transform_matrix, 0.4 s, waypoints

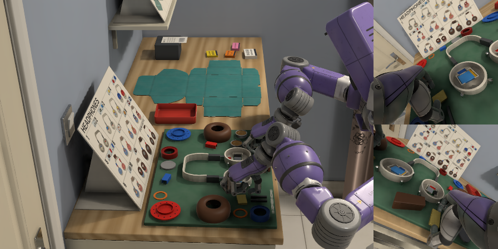R 441 -97 8, 0 0 -100, 99 -12 0, 22, tips 17 21 106, 17 73 107, 6 44 70, -10 40 62. L 508 154 32, 0 0 -100, -100 -9 0, 20, tips 16 -23 107, 17 -71 108, 6 -43 74, -10 -40 66. Base. Camera 537 1467 988, 8 -87 -48, -100 -8 -3
right matrix: 0.121 0.993 0.002 0.441 0.993 -0.121 -0.002 -0.097 -0.002 0.002 -1.000 0.008; gripper: 0.022; thumb: 0.017 0.021 0.106; index: 0.017 0.073 0.107; middle: 0.006 0.044 0.070; ring: -0.010 0.040 0.062
left matrix: 0.088 -0.996 -0.001 0.508 -0.996 -0.088 -0.001 0.154 0.001 0.002 -1.000 0.032; gripper: 0.020; thumb: 0.016 -0.023 0.107; index: 0.017 -0.071 0.108; middle: 0.006 -0.043 0.074; ring: -0.010 -0.040 0.066
base: 0.000 0.000 0.000

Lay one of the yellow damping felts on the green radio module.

right matrix: 0.120 0.993 0.001 0.440 0.993 -0.120 -0.002 -0.097 -0.002 0.001 -1.000 0.018; gripper: 0.007; thumb: 0.017 0.025 0.105; index: 0.018 0.069 0.106; middle: 0.006 0.044 0.066; ring: -0.010 0.040 0.059
left matrix: 0.088 -0.996 -0.001 0.508 -0.996 -0.088 -0.001 0.155 0.001 0.002 -1.000 0.032; gripper: 0.019; thumb: 0.016 -0.022 0.107
